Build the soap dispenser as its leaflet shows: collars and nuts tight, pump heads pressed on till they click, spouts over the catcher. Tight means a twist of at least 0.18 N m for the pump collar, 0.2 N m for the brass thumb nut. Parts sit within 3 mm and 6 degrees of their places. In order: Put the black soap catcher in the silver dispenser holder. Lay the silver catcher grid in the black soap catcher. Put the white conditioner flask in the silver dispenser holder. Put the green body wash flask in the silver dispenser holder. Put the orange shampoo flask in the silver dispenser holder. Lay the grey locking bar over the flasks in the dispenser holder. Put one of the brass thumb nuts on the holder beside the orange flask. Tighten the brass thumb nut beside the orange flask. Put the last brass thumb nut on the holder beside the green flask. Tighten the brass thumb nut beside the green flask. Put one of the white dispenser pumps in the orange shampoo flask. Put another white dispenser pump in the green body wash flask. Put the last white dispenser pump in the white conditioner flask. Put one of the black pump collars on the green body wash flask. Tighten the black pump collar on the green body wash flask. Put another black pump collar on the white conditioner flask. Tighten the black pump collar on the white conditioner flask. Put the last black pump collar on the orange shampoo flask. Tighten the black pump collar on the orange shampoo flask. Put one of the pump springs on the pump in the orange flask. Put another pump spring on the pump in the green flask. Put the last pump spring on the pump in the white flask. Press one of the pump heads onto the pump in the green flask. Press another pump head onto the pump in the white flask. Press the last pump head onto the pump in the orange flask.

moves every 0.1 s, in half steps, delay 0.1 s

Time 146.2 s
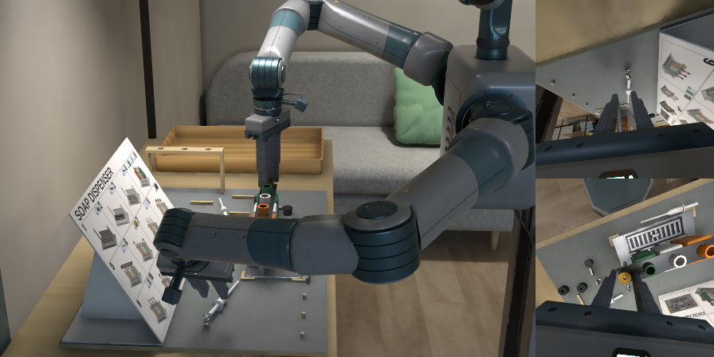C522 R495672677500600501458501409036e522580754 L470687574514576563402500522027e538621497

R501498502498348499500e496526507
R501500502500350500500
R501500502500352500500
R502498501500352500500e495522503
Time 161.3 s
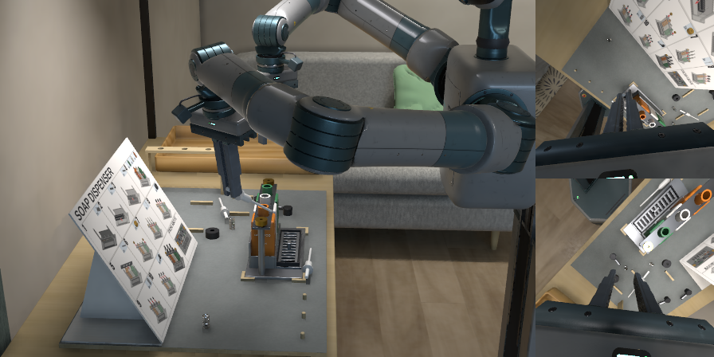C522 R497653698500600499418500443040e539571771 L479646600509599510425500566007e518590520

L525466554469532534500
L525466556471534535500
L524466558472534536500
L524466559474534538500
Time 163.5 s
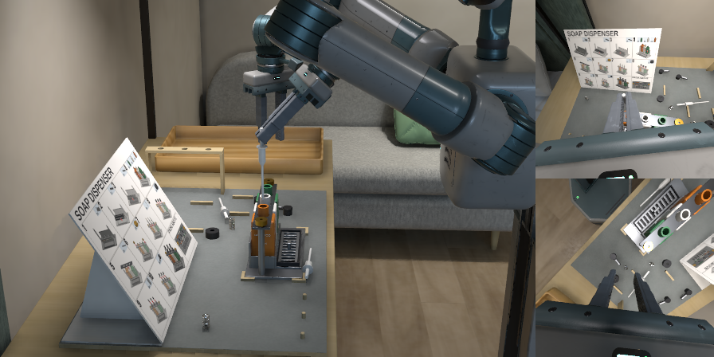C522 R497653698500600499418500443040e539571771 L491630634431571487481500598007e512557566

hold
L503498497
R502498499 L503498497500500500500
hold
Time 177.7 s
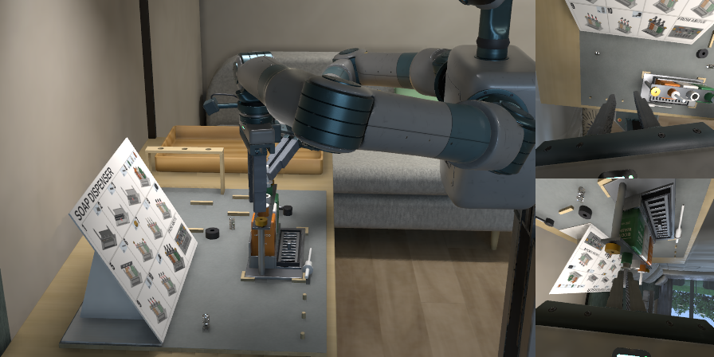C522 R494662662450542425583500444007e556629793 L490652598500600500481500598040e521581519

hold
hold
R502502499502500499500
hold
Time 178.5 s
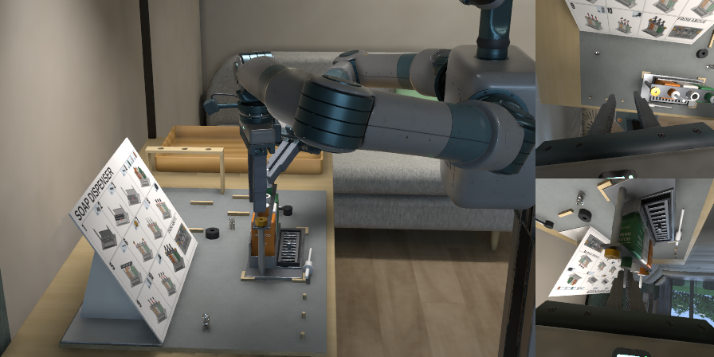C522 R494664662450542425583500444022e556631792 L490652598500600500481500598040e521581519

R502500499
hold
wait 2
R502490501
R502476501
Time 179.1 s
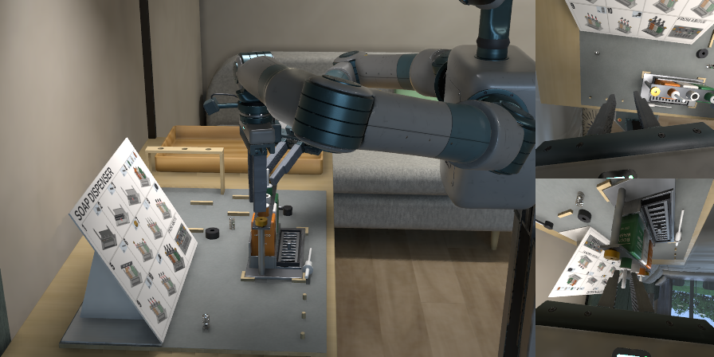C522 R494664662450542425583500444024e556631792 L490652598500600500481500598040e521581519

R502452499
R502428499e489444503
R502410499
R502402499
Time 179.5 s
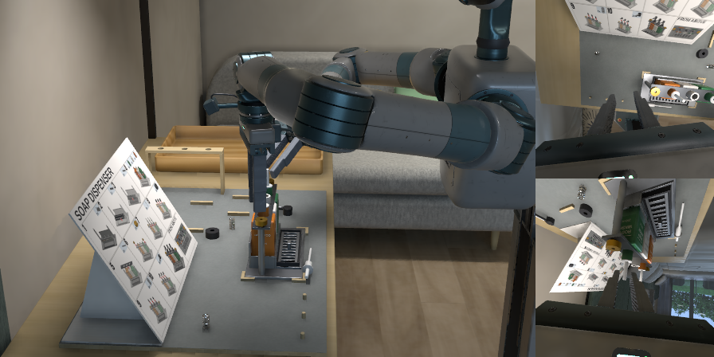C522 R494658662450542425583500444024e556627793 L490652598500600500481500598040e521581519

R502410499
R502426499
R502450499
hold
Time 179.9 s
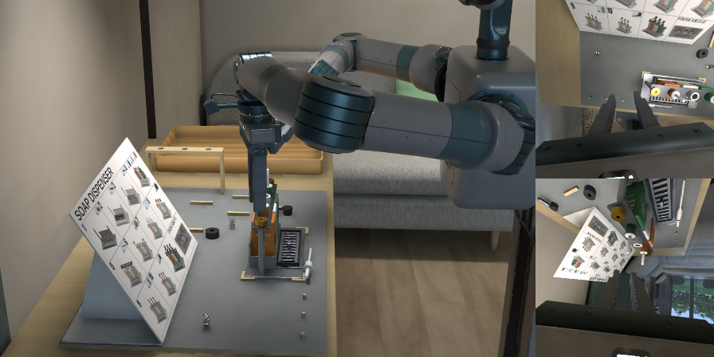C522 R494642662450542425583500444024e554616793 L490652598500600500481500598040e521581519

hold
hold
hold
B500500501
B500500509
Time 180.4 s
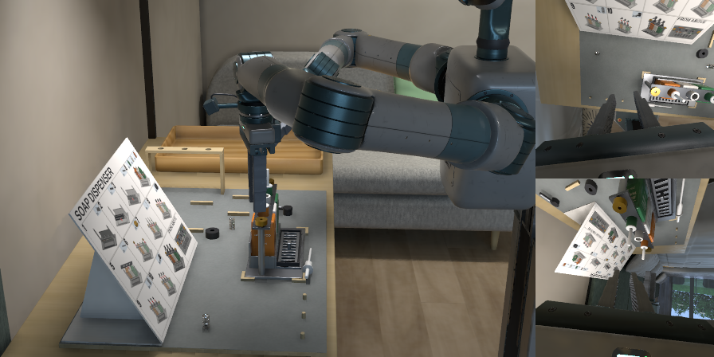C522 R494640662450542425583500444024e554615793 L490652598500600500481500598040e521582519

B499500525
B499499542
B498499556
B498500565
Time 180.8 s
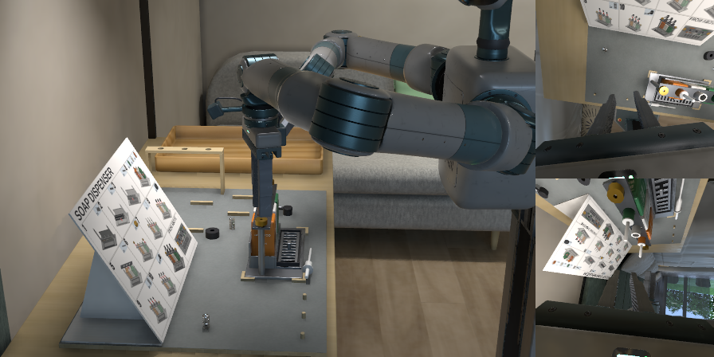C522 R493640654455542421587500450024e545615788 L494652590500600500474500597040e530581513

B498500568
B498499565
B498499558
B498500546
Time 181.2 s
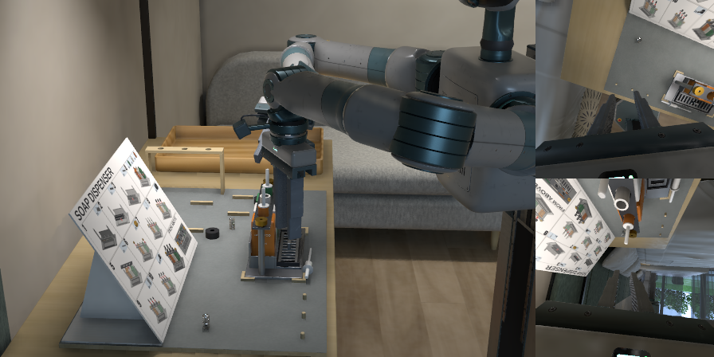C522 R494640628471542414595500468024e519615771 L507653566500600500456500590040e557581497

B499500529
hold
L500498503500500500500
hold
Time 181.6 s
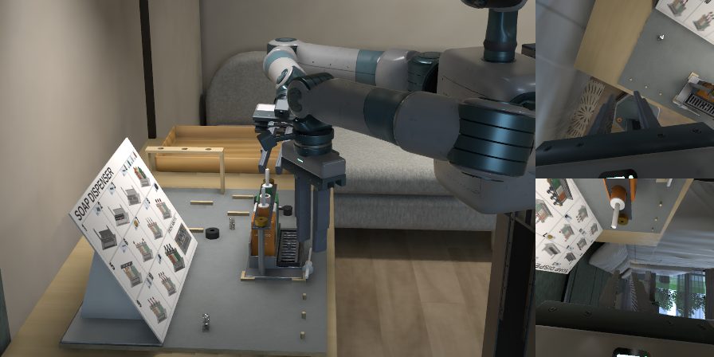C522 R496640616479542412597500476024e508615761 L515652555500600500448500585040e571582492

hold
hold
hold
E488501
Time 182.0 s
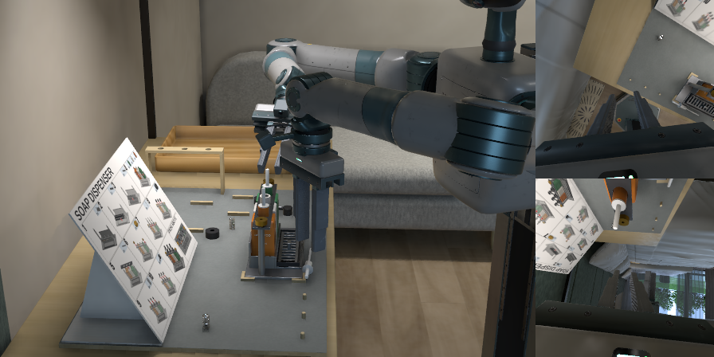C522 R496640617479542412597500476024e508615761 L514652556500600500448500585040e571582492

E462504
E428508
E398512
E382514
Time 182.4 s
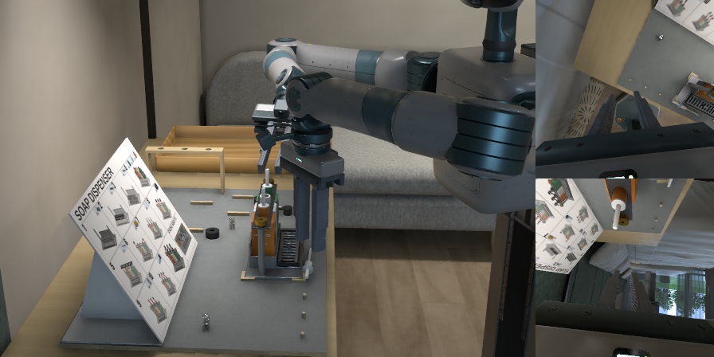C522 R496640617479542412597500476024e508615761 L514652556500600500448500586040e571582492

E383513
E403511
E437507
hold
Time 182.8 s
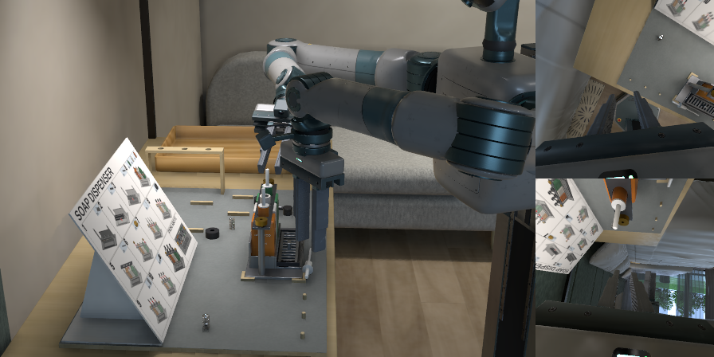C522 R496640617479542412597500476024e508615761 L514652556500600500448500586040e571582492

hold
hold
hold
hold
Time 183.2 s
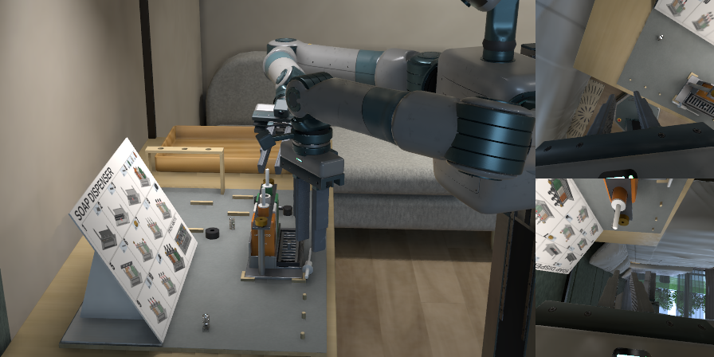C522 R496640617479542412597500476024e508615761 L514652556500600500448500586040e571582492

hold
R495504520510500497505 L504508522504492500500
R489510543522500494504 L507520546506480500497
R481514568533500492500 L510538582512466501507
R480516584541500491500 L514552607516454503507
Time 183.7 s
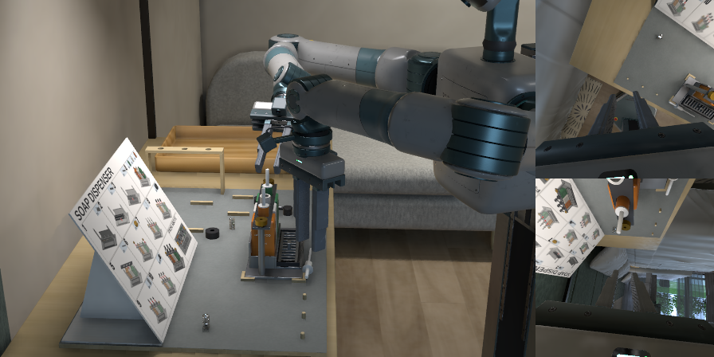C522 R494642622479550416597500476028e510610763 L515655562500600503441498580037e568582493

R478518592545500489500 L515562625518448505500e444524534
R479518596547500489504 L513566631520444505507e441524538
R479520596547500489500 L514566635523444506500e435524549
R477520598547500489504 L511564634523444508497e435528549
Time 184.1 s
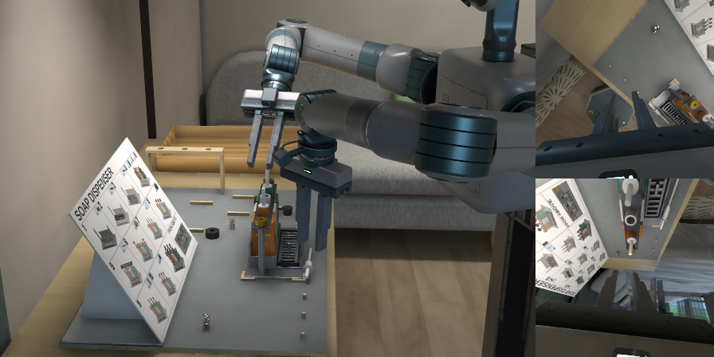C522 R491645635482569429597500476032e513603766 L516664579496599511422490562031e561585498

R479518598547500487500 L513564631521444511500e428532561
R479518600549500487500 L511564630519444513500e423536570
R479516600549500489500 L513566625519446513500
R477514600549500488503e491466483 L510564614517450513500
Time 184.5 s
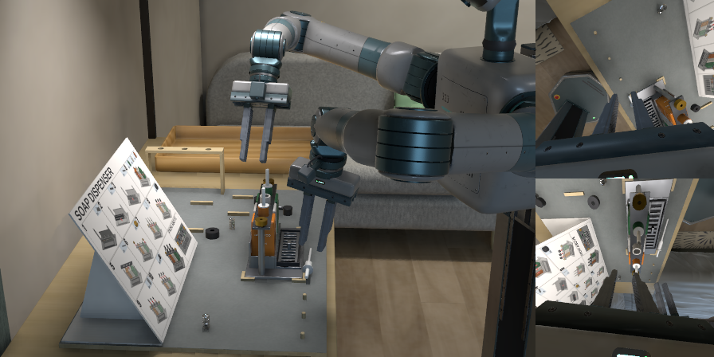C522 R486648653489587452597500476034e515597767 L518677603484597518407479529028e545591511

R475514600549500489500 L506560588513462511500
R475512598549500488500 L502550562509474507503
R475512598549500488500 L502534534
R477510596547500491503 L501516514504494502495
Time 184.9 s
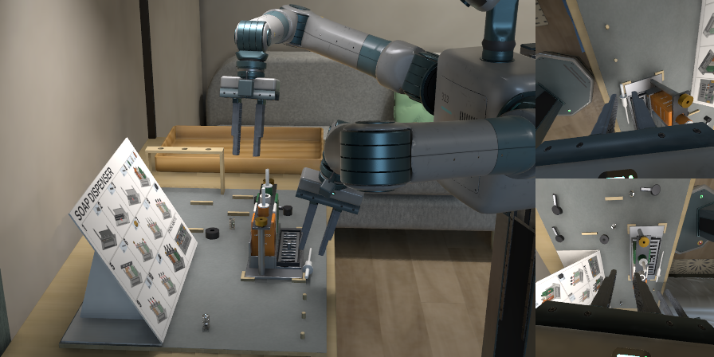C522 R482651668494596473597499477037e514594766 L518685615477595520404474511031e537598519

R480508588543500491500
R483506573538500493500
R489504549526500496500e487488481
Re491490487
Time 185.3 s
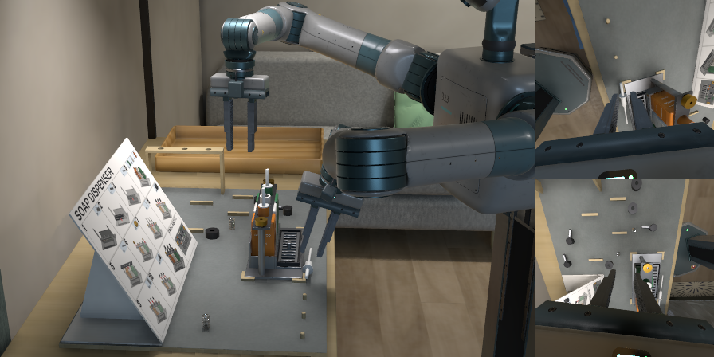C522 R479652681499600496597500477040e512592763 L518686616476595521404474509026e536600521

hold
hold
hold
hold
hold
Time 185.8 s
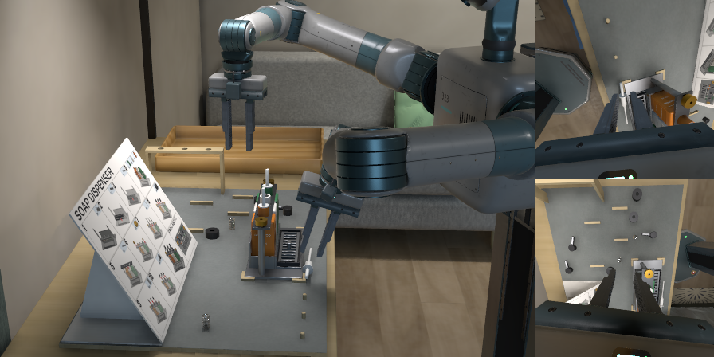C522 R478652683500600500597500477040e512590762 L518686616476595521404474509026e536600521

hold
hold
R502498496 L504500496
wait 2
L504498498
hold
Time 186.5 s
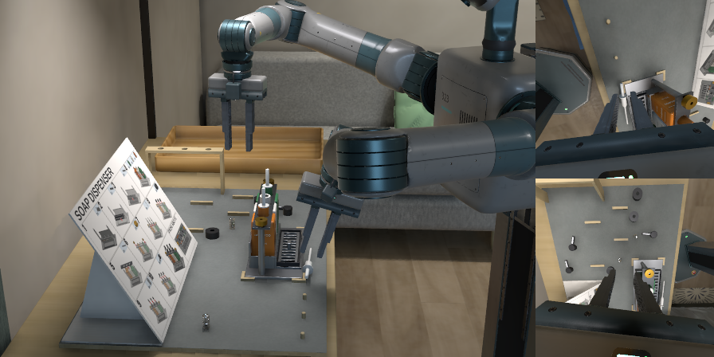C522 R478653683500600500597500477040e511590761 L518687616476595521404474510026e536601520

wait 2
L498512504
L493530511
L493556513
L493572511500502502500e487560515
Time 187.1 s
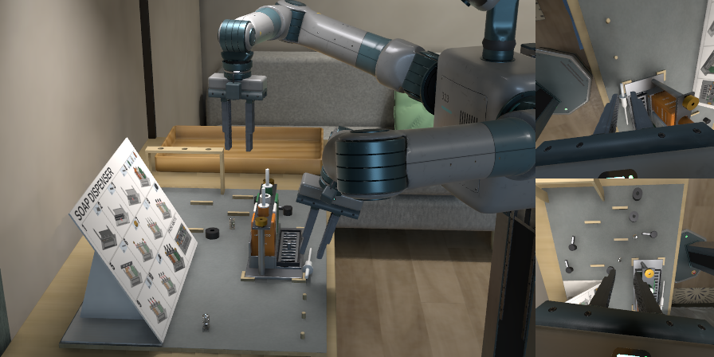C522 R478652683500600500597500477040e511590761 L518688616476595521404474509026e536602521

L496572506e491558511
L498558504e492546507
L500534502
L502516502
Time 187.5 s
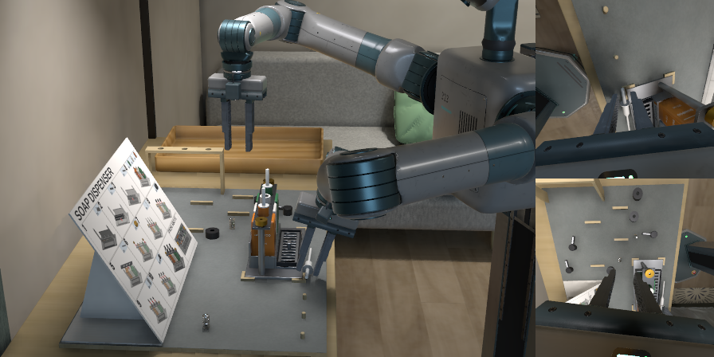C522 R478653683500600500597500477040e511590761 L516700618476595521404473510026e534611523

L502504500
hold
hold
L502498498500500500474
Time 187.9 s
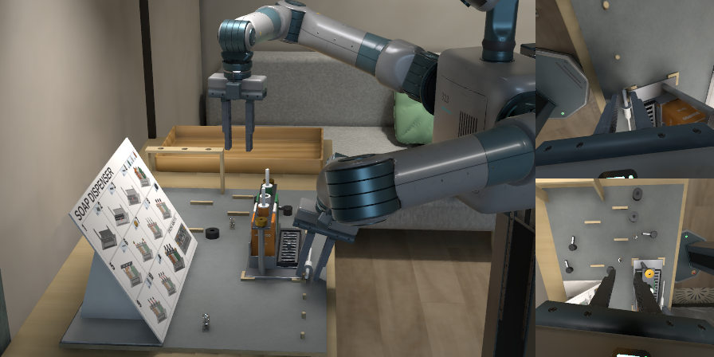C522 R478653683500600500597500477040e511590761 L516702618475595521404473510026e534613524

hold
hold
hold
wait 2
L502476500
